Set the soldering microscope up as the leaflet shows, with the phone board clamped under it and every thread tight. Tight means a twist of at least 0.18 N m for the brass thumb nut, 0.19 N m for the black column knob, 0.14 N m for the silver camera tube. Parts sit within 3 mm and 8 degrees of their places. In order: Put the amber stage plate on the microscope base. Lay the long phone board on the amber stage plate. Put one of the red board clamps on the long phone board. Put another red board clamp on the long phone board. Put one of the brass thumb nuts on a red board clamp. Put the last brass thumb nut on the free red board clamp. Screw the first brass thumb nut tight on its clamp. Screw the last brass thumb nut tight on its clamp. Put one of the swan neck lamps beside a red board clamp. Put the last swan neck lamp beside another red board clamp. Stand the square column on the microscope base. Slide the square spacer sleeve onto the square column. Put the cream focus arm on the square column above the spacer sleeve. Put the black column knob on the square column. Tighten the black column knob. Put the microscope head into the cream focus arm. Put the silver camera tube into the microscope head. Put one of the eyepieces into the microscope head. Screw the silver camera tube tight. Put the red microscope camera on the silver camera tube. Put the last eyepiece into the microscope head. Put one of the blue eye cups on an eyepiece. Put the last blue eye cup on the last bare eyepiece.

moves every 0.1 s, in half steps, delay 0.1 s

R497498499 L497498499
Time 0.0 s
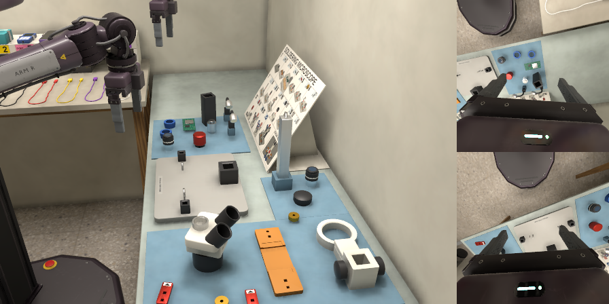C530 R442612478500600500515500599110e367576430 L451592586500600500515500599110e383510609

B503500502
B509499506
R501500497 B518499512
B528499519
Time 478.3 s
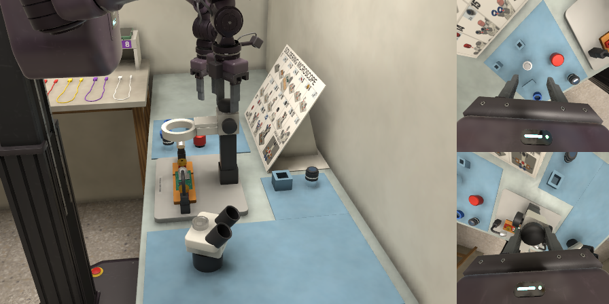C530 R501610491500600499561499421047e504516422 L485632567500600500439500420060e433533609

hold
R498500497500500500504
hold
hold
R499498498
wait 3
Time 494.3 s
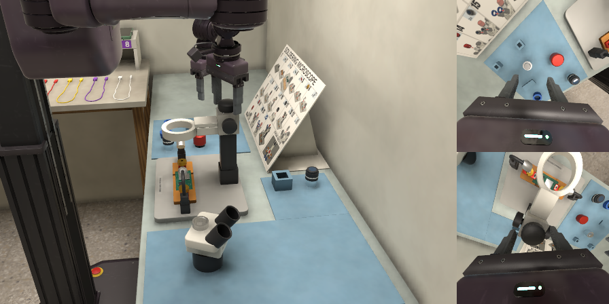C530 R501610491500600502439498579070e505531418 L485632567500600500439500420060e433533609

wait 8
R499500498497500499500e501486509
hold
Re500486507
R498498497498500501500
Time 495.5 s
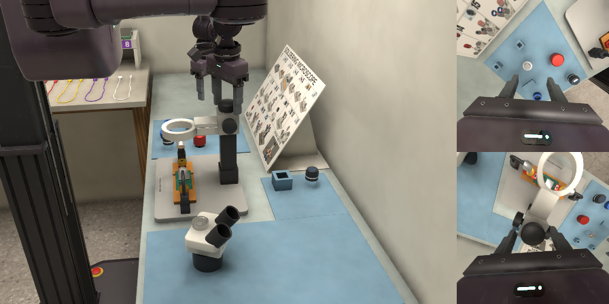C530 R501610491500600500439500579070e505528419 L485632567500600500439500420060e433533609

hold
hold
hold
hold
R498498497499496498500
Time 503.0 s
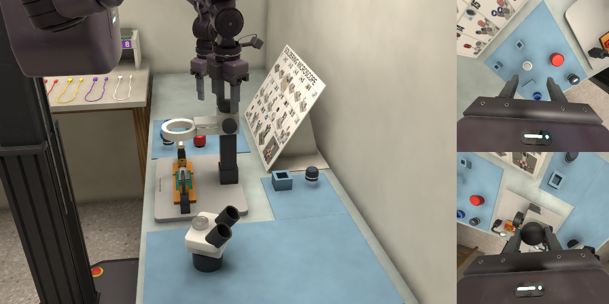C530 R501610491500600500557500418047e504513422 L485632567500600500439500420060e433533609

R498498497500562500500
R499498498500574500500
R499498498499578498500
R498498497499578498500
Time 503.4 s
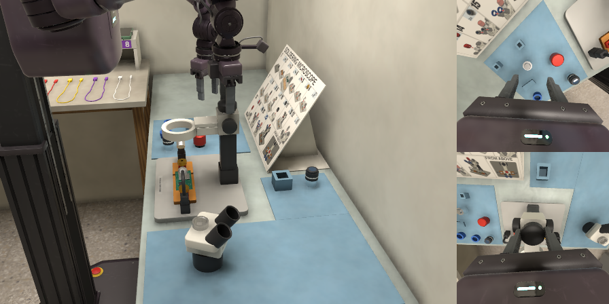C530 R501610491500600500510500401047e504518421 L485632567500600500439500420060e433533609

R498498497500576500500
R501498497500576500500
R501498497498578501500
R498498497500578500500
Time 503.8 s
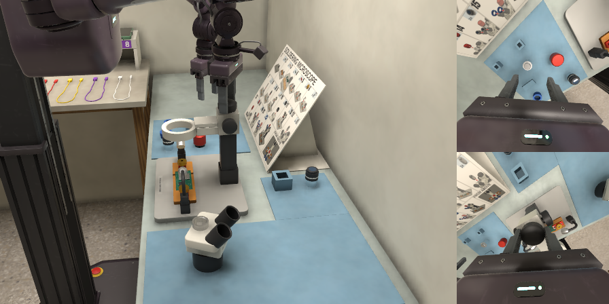C530 R502610491500600501446500416047e505522420 L485632567500600500439500420060e433533609

R498498497500578500500
R498498497498578501500
R498498497498578501500
R496498498500576500500
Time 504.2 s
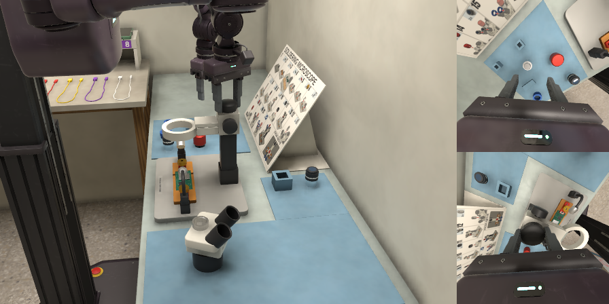C530 R502610491500600500411500454047e505526419 L485632567500600500439500420060e433533609

R496498498500576500500
R498498497500578500500
R499498498500578500500
R499498498500576500500
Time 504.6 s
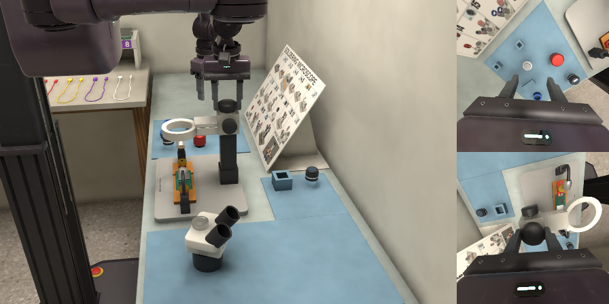C530 R502610491500600500402500519047e505530419 L485632567500600500439500420060e433533609

R498498497500576500500
R498498497500578500500
R498498497500578500500
R499498498500572500500
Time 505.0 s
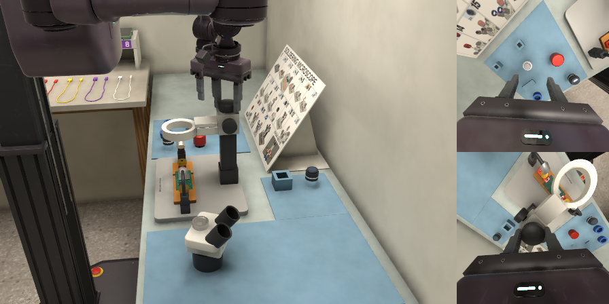C530 R501610491500600500430500571047e505530419 L485632567500600500439500420060e433533609

R499498498500544500500
hold
hold
R498498497500500500524e501488504
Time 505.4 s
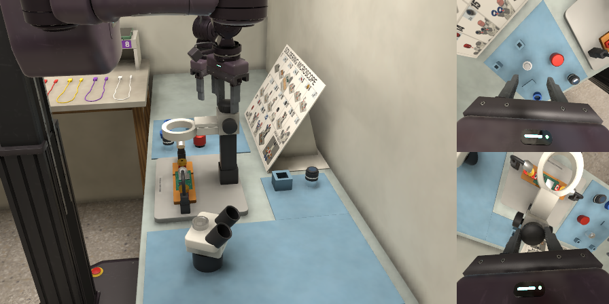C530 R502610491500600500439500579047e505530419 L485632567500600500439500420060e433533609

Le502506499
hold
hold
hold
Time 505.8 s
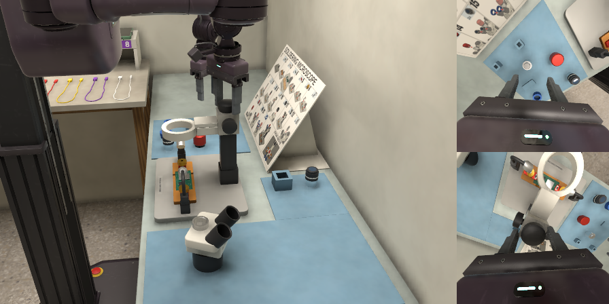C530 R502610491500600500439500579070e505529419 L485632567500600500439500420060e433533609

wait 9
R499498498500500500493
hold
hold
R496500498500500500504
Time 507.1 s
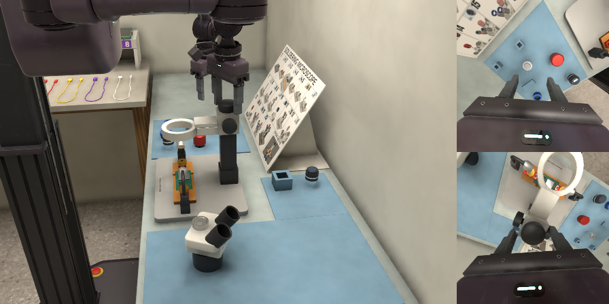C530 R502610491500600500439500579071e505529419 L485632567500600500439500420060e433533609

hold
R498498497500500500493
hold
hold
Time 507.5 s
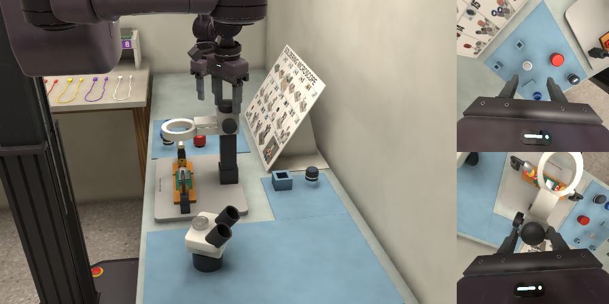C530 R501610491500600500439500579065e505529419 L485632567500600500439500420060e433533609

R499500498500500500504
R499500498500500500504
R496500498502500499504
R496498498502500499504
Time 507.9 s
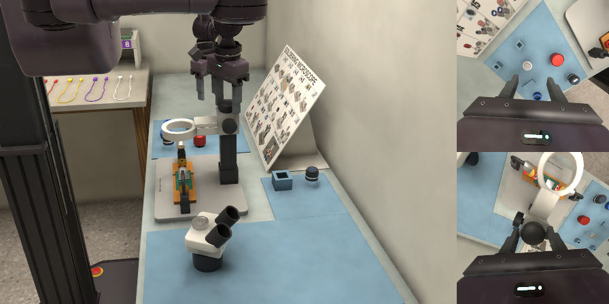C530 R501611491500600500439500579059e505529419 L485632567500600500439500420060e433533609

hold
R501498497500500500504
R499500498500500500493
hold
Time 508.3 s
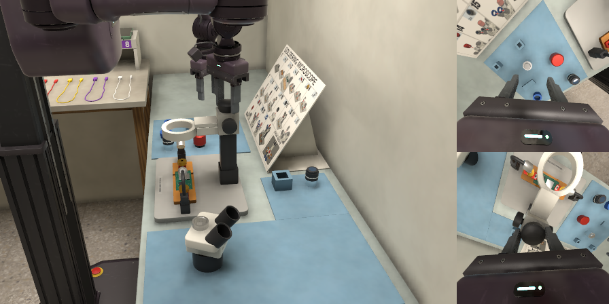C530 R502610491500600500439500579053e505529419 L485632567500600500439500420060e433533609

R498498497500500500493
R498498497
R499498498500500500493
hold
hold
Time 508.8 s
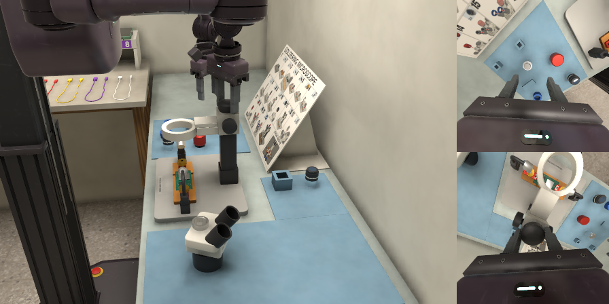C530 R502610491500600500439500579047e505530419 L485632567500600500439500420060e433533609

R498498497499500498504
hold
hold
R499498498500500500500
hold
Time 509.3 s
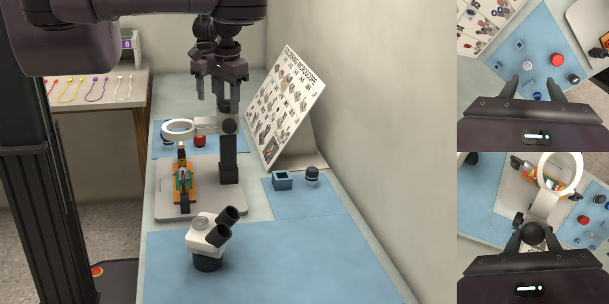C530 R501610491500600500439500579047e505530419 L485632567500600500439500420060e433533609

hold
R498498497
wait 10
R498498497500500500524
hold
hold
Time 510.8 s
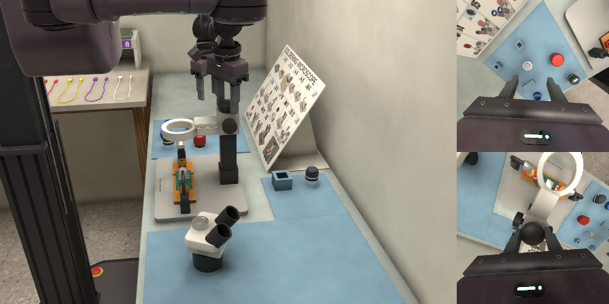C530 R501610491500600500439500579057e505530419 L485632567500600500439500420060e433533609

hold
hold
hold
hold
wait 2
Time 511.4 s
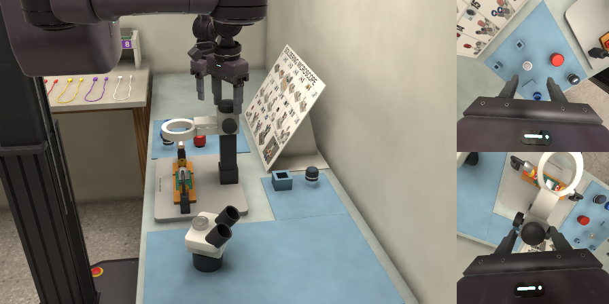C530 R501610491500600500439500579071e505529419 L485632567500600500439500420060e433533609

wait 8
R499500498500486500500
R499500498500462500500
R497498499500446500500
R496498498500440500500
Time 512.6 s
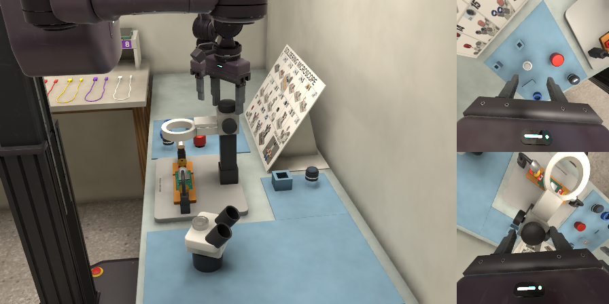C530 R501611491500600500421500562071e505529420 L485632567500600500439500420060e433533609

R498498497500440500500
R498498497500440500500
R499500498500440500500
R499500498502440499500
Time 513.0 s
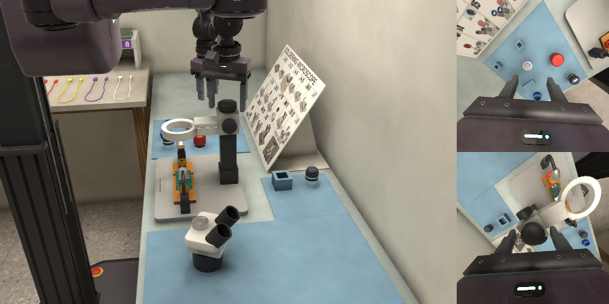C530 R501611491500600500401500513071e505527420 L485632567500600500439500420060e433533609

R501498497502440499500
R499498496500440500500
R498498497500442500500
R497498499500442500500
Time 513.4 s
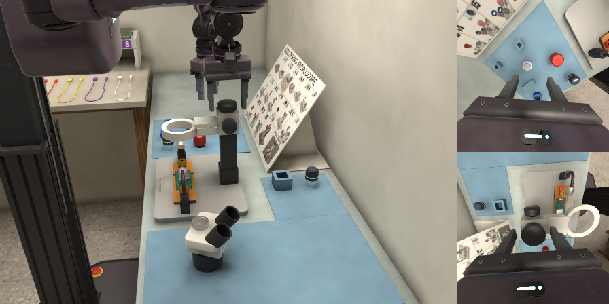C530 R502610491500600500405500468071e505525420 L485632567500600500439500420060e433533609

R497500499500440500500
R499500498500440500500
R498498497500440500500
R498498497500440500500
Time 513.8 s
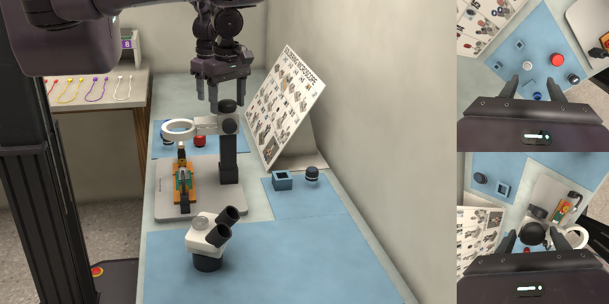C530 R502610491500600500426500433071e505523421 L485632567500600500439500420060e433533609

R498498497500440500500
R499498498500440500500
R497500499500440500500
R496500498500442500500
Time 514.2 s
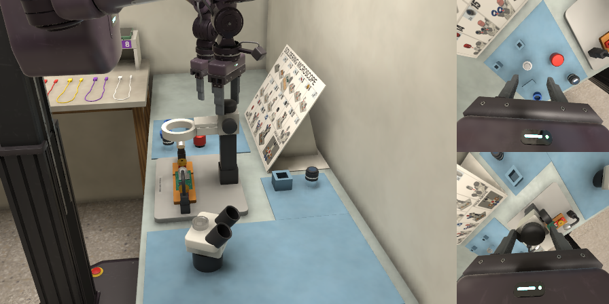C530 R502611491500600499464499407071e505521421 L485632567500600500439500420060e433533609

R498498497500442500500
R499498498502440499500
R499498498502440499500
R498498497500440500500
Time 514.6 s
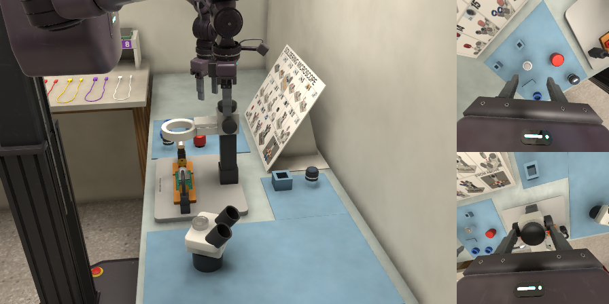C530 R502610491500600500510500400071e505518421 L485632567500600500439500420060e433533609

R498498497500440500500
R499500498500440500500
R499500498500440500500
R499498498500456500500
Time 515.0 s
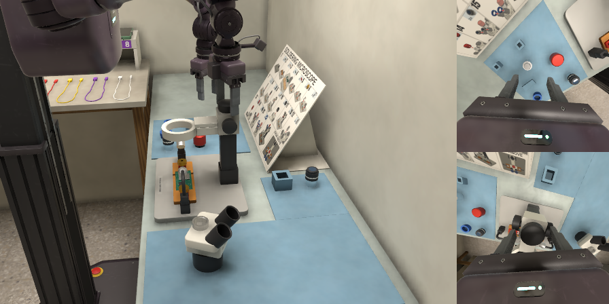C530 R502611491500600499554499416071e504516422 L485632567500600500439500420060e433533609

R497498499500480500500
hold
hold
R498498497
hold
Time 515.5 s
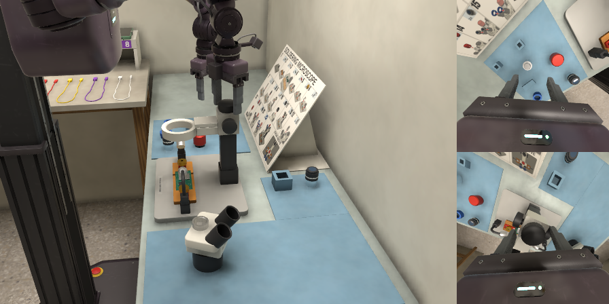C530 R501610491500600499561499421071e504515422 L485632567500600500439500420060e433533609

hold
hold
R498500497500500500493
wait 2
R499498498500500500504
R499498498500500500493
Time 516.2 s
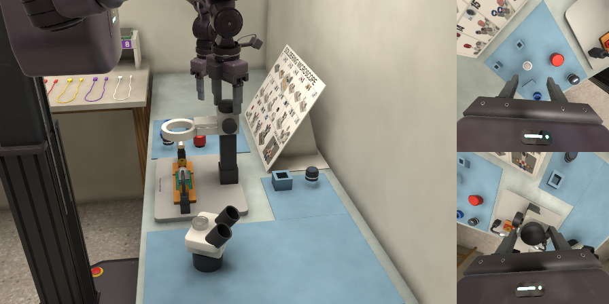C530 R501610491500600499561499421064e504515422 L485632567500600500439500420060e433533609

hold
hold
hold
hold
R498500497502500499493
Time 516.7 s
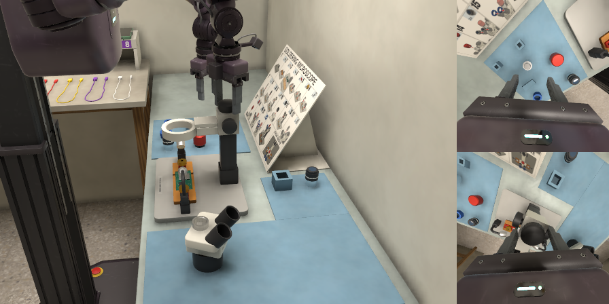C530 R501610491500600499561499421056e504515422 L485632567500600500439500420060e433533609

hold
R498498497500500500493
hold
R499498498
